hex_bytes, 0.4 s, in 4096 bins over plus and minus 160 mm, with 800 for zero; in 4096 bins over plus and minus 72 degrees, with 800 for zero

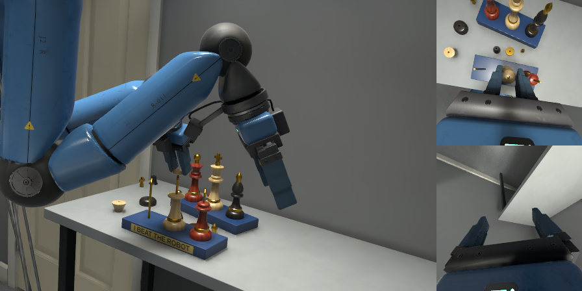R 110 186 660, 45 89 7, -10 -3 99, 94. L -69 277 1078, 24 88 41, 86 0 -51, 30. Base. Camera 467, 2 19 98, 99 -10 0

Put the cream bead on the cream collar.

8008008008008008000007DB80284C800800800FF3800800800
